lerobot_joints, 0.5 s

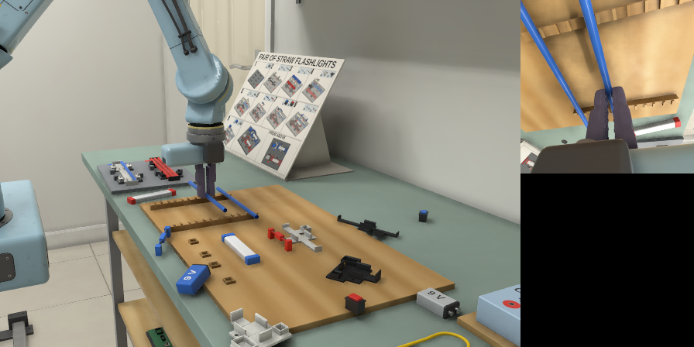R joints -16 36 -24 126 28 28 45, 464 -22 51, 0 0 -100, -100 -1 0, 6. Torso joints 526. Base. Camera 154 -877 333, 42 87 -27, 90 -44 0
{"j1.pos": -16.3, "j2.pos": 36.2, "j3.pos": -24.5, "j4.pos": 126.1, "j5.pos": 28.5, "j6.pos": 28.3, "j7.pos": 45.3, "grip.pos": 9, "t1.pos": 526.3, "forward.pos": 0.0, "left.pos": 0.0, "turn_left.pos": 0.0}

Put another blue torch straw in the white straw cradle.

{"j1.pos": -37.7, "j2.pos": 33.3, "j3.pos": -27.4, "j4.pos": 130.5, "j5.pos": 30.7, "j6.pos": 27.8, "j7.pos": 61.9, "grip.pos": 0, "t1.pos": 526.3, "forward.pos": 0.0, "left.pos": 0.0, "turn_left.pos": 0.0}
